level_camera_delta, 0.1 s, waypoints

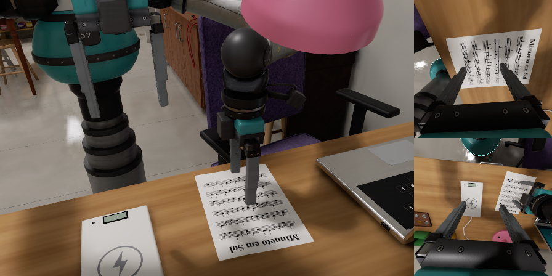R -114 178 406, 0 100 0, 95 0 30, 80. L 45 364 463, -1 100 0, 20 0 -98, 80. Camera 395, -2 51 86, 100 5 0

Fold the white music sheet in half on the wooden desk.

L500520498500500499500
